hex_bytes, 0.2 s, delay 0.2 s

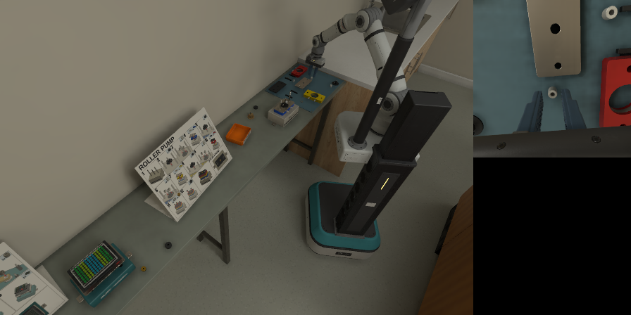R 488 1029 1610, 0 100 0, -77 0 64, 24. Base. Camera 1947, 0 75 66, 100 0 0

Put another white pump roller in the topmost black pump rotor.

7FD801850800800800C92800800800
